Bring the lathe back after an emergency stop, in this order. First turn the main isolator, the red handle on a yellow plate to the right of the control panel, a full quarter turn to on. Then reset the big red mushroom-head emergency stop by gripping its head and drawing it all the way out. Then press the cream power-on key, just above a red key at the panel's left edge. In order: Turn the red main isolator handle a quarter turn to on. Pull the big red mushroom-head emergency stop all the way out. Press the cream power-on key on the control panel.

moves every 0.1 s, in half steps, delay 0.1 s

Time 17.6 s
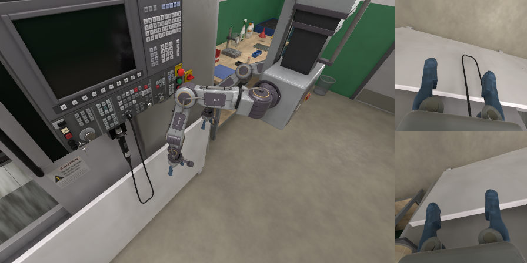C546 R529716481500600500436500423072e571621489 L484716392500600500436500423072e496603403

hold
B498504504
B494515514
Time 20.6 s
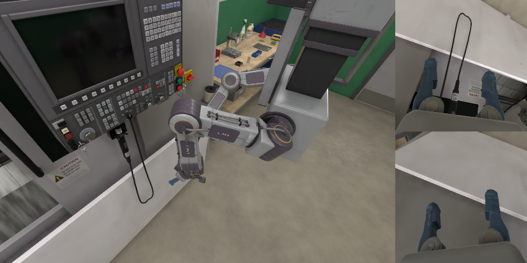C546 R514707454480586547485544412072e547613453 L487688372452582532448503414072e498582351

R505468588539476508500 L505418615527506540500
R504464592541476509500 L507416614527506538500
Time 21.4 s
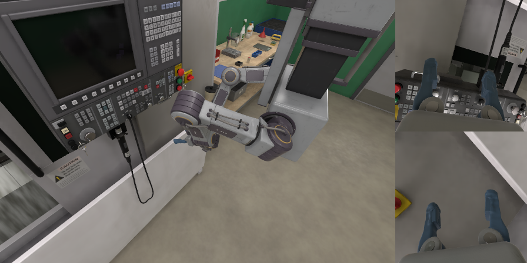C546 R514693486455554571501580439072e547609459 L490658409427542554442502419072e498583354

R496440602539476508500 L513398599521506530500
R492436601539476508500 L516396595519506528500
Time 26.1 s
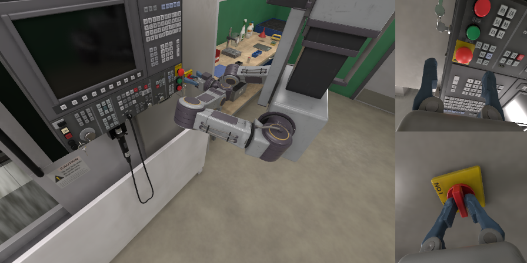C546 R497662541423500563496600496012e552613470 L498609452423500563437500423072e499593365

R500502500426500561500
R500502500410500573500
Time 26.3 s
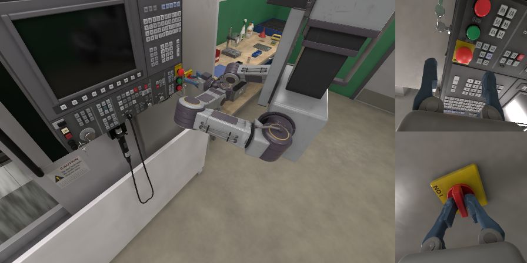C546 R497662541423500563483596480012e552610472 L498609452423500564436500423072e499593365

R500502500405498578500
R500502500404498580500
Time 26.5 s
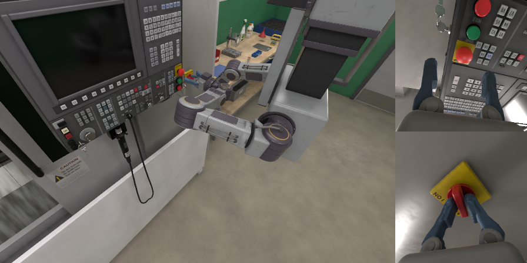C546 R497662541423500563463582455012e554607476 L498609452423500564436500423072e499592365

R500502500407500577500
R502502501416500569500
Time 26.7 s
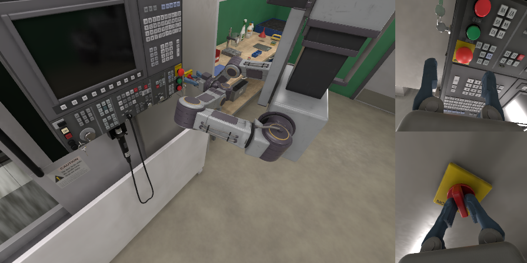C546 R497662541423499563447555436012e555605479 L499609452423500564436500423072e499592365

R502502501429500558500
R502502501445500543500
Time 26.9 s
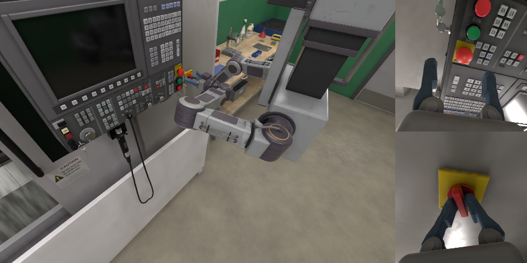C546 R497662541423499563439526425012e557604482 L498609452423500564436500423072e499593365

R500502500461500531500
R500502500479500517500
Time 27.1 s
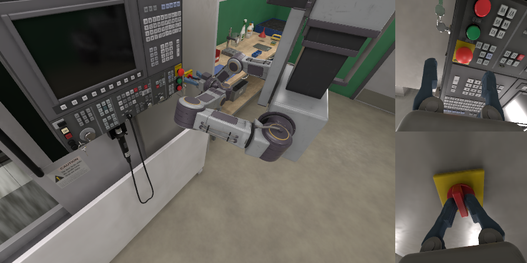C546 R497662541423500563437506423012e558604484 L498609452423500564436500423072e499593365

hold
hold
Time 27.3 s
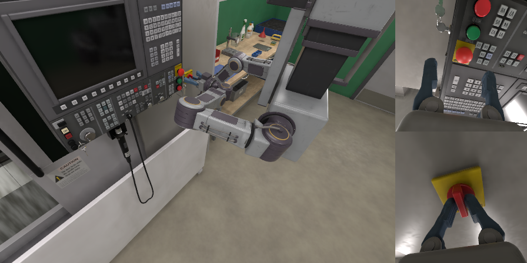C546 R497662541423499563437499423012e559604484 L498609452423500564436500423072e499593365

hold
R500502500498500501540 L493502502500500500484
R500502500498500501540 L486502507
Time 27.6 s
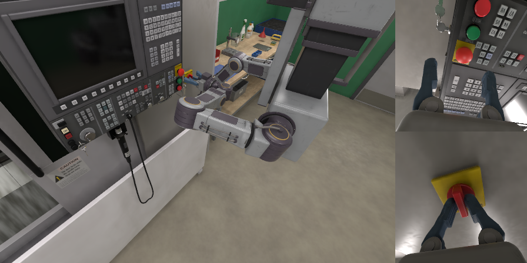C546 R497662541423499563437499423012e559604484 L498609452423500564436500423072e499593365

R502502501498500501540 L477502510
R505500497500500500540 L469502515
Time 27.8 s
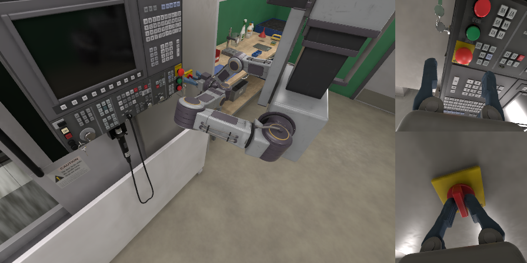C546 R497662541423500563437498423017e559604484 L497609452423500564436500423070e499593365

R516500488500500500540 L466500520
R529500477500500500540 L463500521
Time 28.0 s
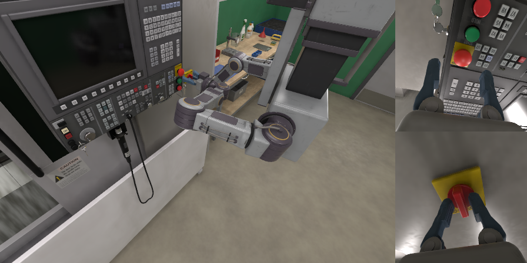C546 R498662540423500563437498423033e559603484 L494609454423500563437500423056e499594365

R546502460500500500535 L467500522
R559502449 L471500523500500500500
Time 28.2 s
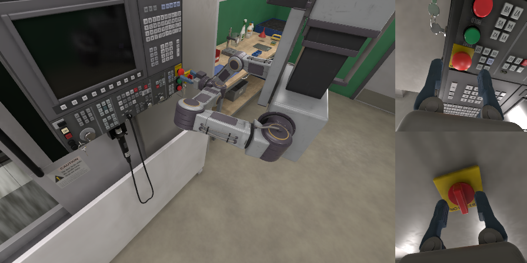C546 R501662538423500563437498423051e559601484 L491609456423500563437500423056e499595365

R567502443 L476500520
R566500447 L479500517
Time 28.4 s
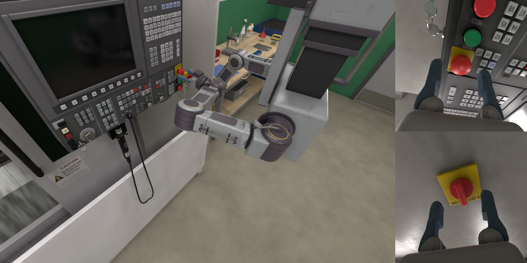C546 R506662533423500564437498423069e559598484 L489609458423500563437500423056e499596366

R553500458 L484500514
R537498469 L487500511
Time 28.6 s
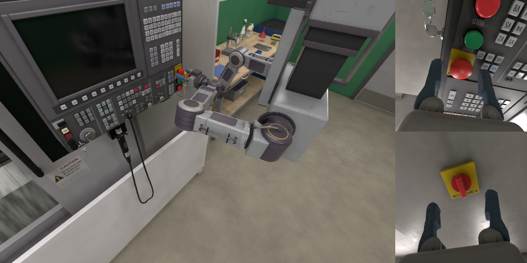C546 R512662529423500563437498423072e559595484 L487609459422500563437500422056e499596367

R519498482
R508498492
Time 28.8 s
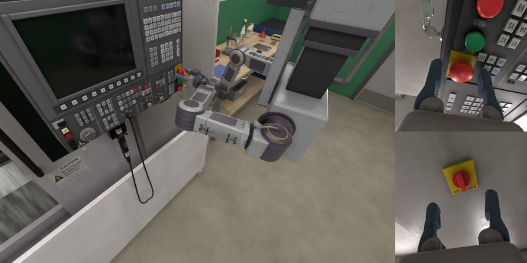C546 R515662526423500563437498423072e559595485 L486609460422500563437500422056e500597367

hold
hold
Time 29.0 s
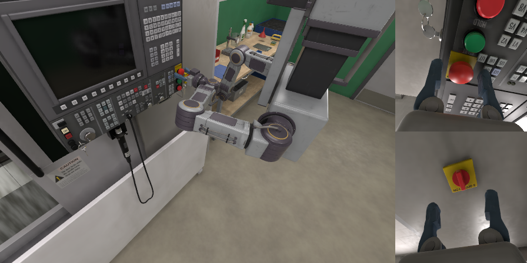C546 R516662526423500563437498423072e559595485 L485609460423500563437500423056e500597367

L500500500500500500460
L500500500500500500460
L500500500500500500460
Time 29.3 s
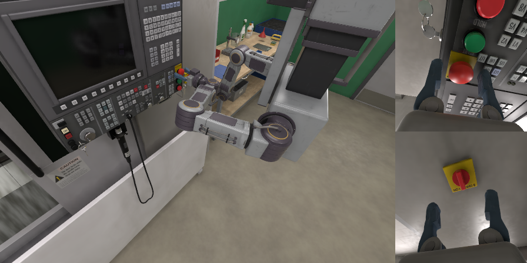C546 R516662526423500563437498423072e559595485 L485609460423500563437500423055e500597367

hold
L500500500500500500460
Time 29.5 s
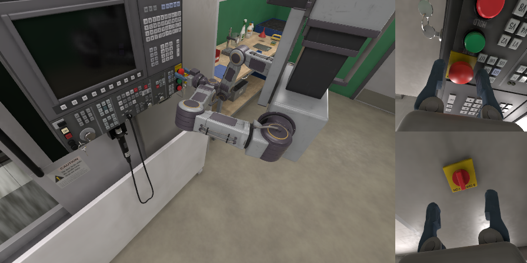C546 R516662526423500563437498423072e559595485 L485609460423500563437500423041e500597367

L500500500500500500460
hold
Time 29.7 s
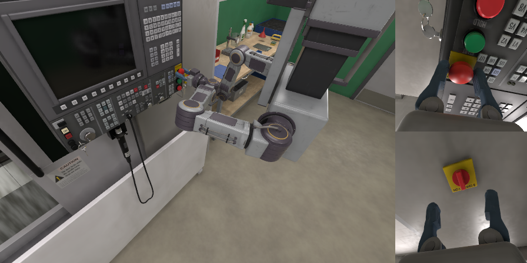C546 R516662526423500563437498423072e559595485 L485609460423500563437500423036e500597367

hold
hold
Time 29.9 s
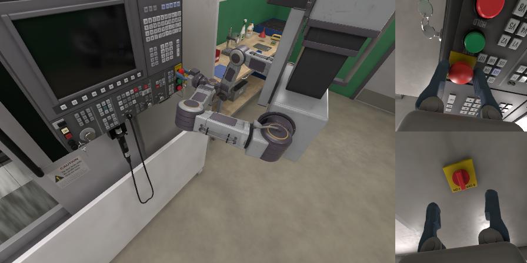C546 R516662526423500563437498423072e559595485 L485609460423500563437500423036e500597367

L503500497
L505500495
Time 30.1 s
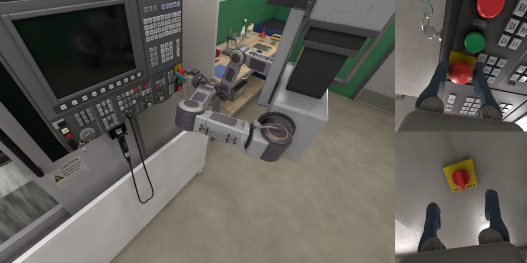C546 R516662526423500563437498423072e559595485 L485609460423500563437500423036e500597367

L510498492
L513498489
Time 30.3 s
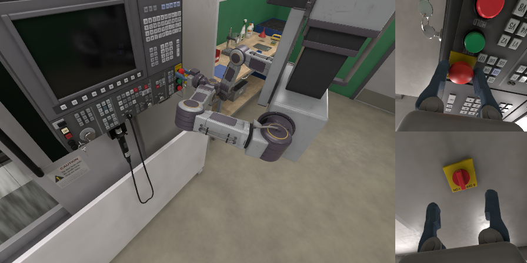C546 R515662526423500563437498423072e559595485 L485609460423500563437500423036e499597367

L516500488
L516500488
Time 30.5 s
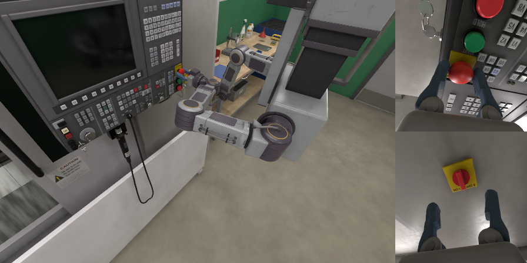C546 R516662526423500563437498423072e559595485 L487609459423500563437500423036e499596366

L508500494
hold
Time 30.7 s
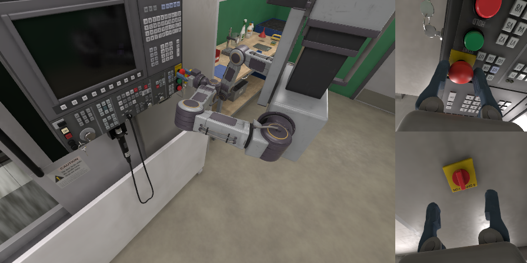C546 R515662526423500563437498423072e559595485 L487609459423500563437500423036e499596366

hold
L501502498
hold
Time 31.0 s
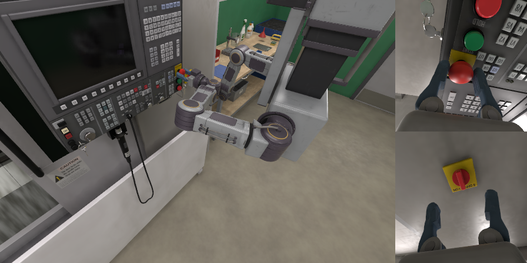C546 R515662526423500563437498423072e559595485 L487609459423500563437500423036e499596366

hold
hold
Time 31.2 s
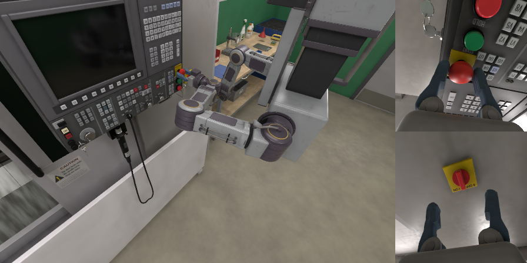C546 R516662526423500563437498423072e559595485 L487609459423500563437500423036e499596366

L500500500
hold
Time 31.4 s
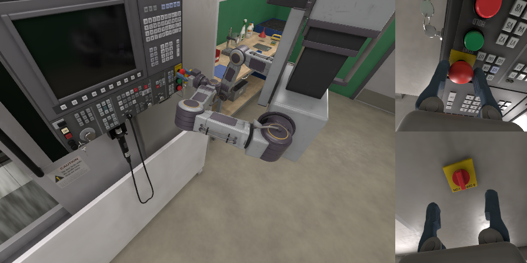C546 R516662526423500563437498423072e559595485 L487609459423500563437500423036e499596366

hold
hold
L500500500500500500516
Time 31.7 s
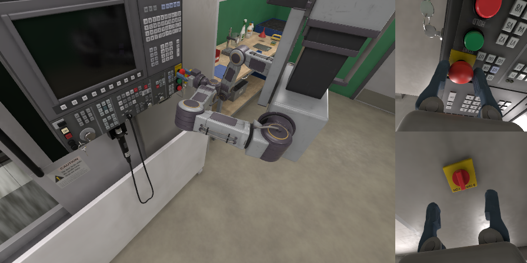C546 R516662526423500563437498423072e559595485 L487609459423500563437500423036e499596366

hold
hold
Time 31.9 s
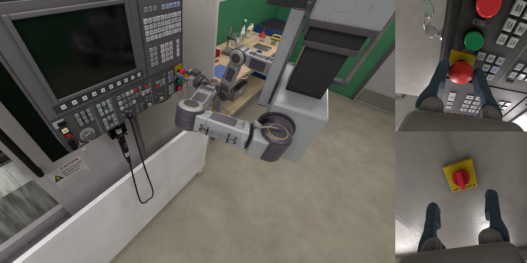C546 R516662526423500563437498423072e559595485 L487609459423500563437500423041e499596366

hold
hold
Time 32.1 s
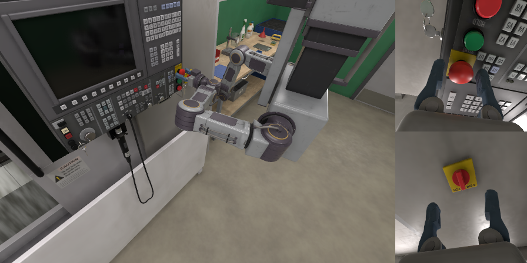C546 R516662526423500563437498423072e559595485 L487609459423500563437500423052e499596366

hold
L503500497
L517500484
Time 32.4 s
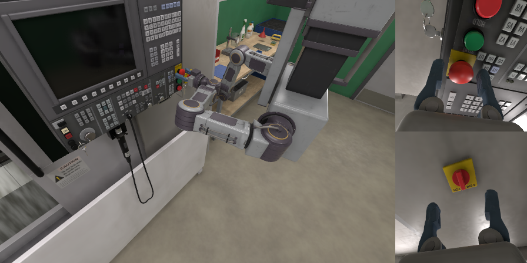C546 R516662526423500563437498423072e559595485 L487609459423500563437500423052e499596366

L532498467
L536492443
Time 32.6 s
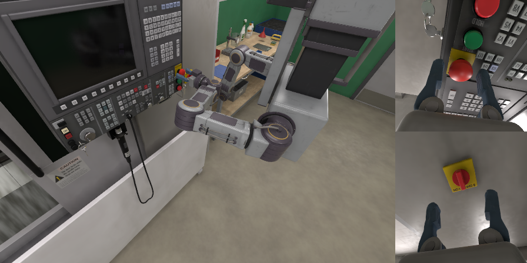C546 R516662526423500563437498423072e559595485 L489609457423500563437500423052e499595365

L527486422
L501480403
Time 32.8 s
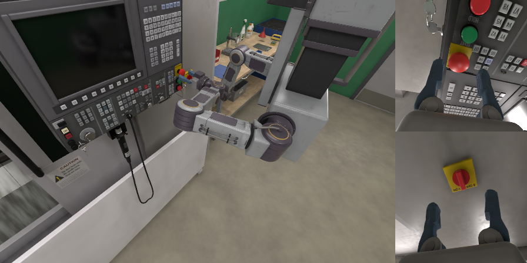C546 R516662526423500563437498423072e559595485 L492608451423500564436500423052e498593361

L475476392500498500500
L452474392
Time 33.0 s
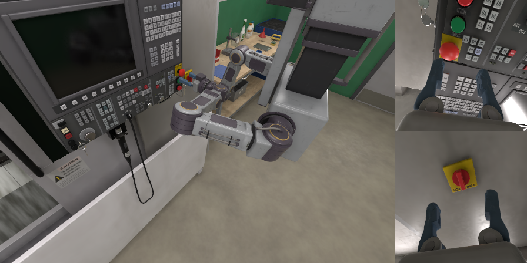C546 R516662526423500563437498423072e559595485 L491606442423500564436500423052e497590352

L439476395
L430478397
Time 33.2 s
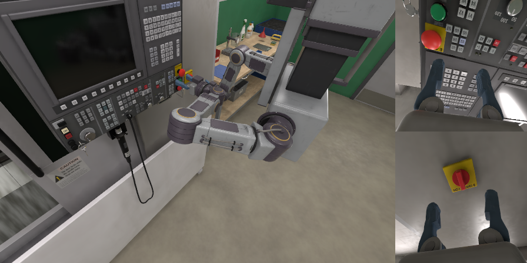C546 R516662526423500563437498423072e559595485 L486604433423500563437500423052e496589341

L426482396
L423486395e536504365
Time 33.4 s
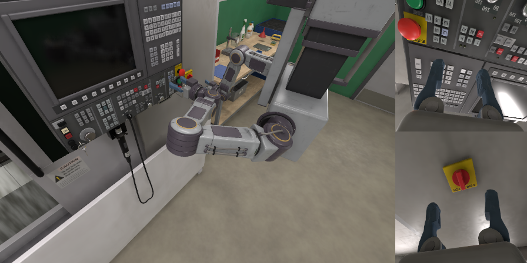C546 R516662526423500563437498423072e559595485 L480602424422500563437500422052e498587329

L420490396e545518371
L417496399e550528383
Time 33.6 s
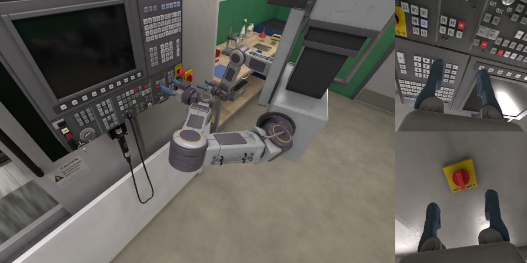C546 R516662526423500563437498423072e559595485 L473601415422500563437500422052e502588318

L418498404
L416502405
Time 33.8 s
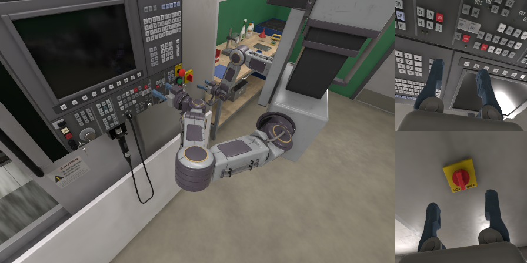C546 R516662526423500563437498423072e559595485 L466601406422500563437500422052e506590309

L416504405
L414510405
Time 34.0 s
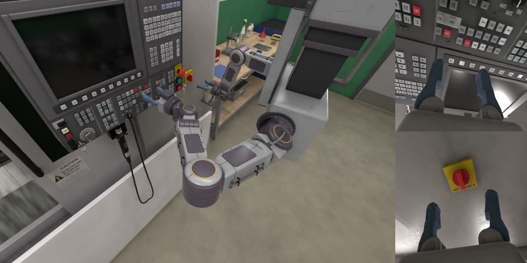C546 R516662526423500563437498423072e559595485 L458601398422500563437500422052e511592302

L412512404
L412516404
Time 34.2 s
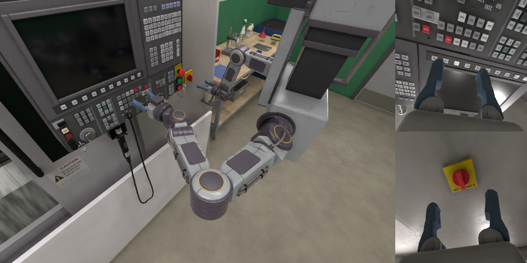C546 R516662526423500563437498423072e559595485 L451602390422500563437500422052e515594297

L411520406
L413522408
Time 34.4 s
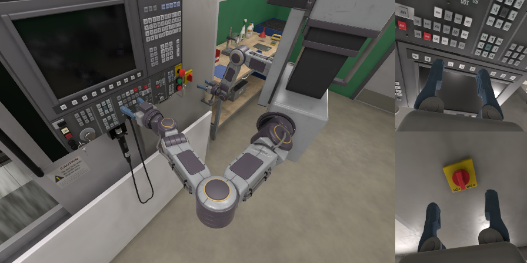C546 R516662526423500563437498423072e559595485 L443604382422500563437500422052e517596295

L414522411
L416524409
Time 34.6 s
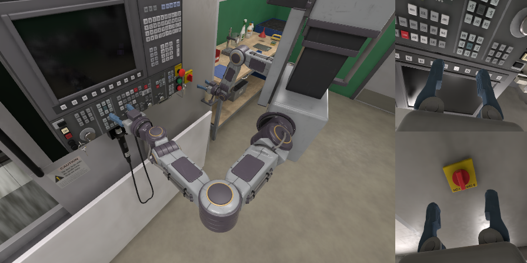C546 R516662526423500563437498423072e559595485 L435606374423500563437500423052e518597294

L419526408
L425522408
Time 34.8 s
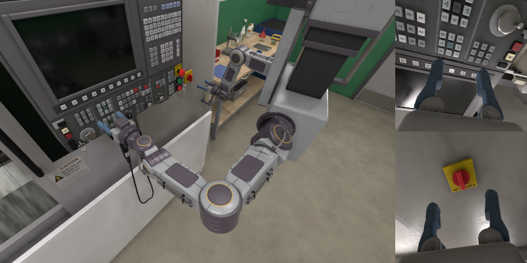C546 R516662526423500563437498423072e559595485 L428608366423500563437500423052e518597294

L431520411
L441516420
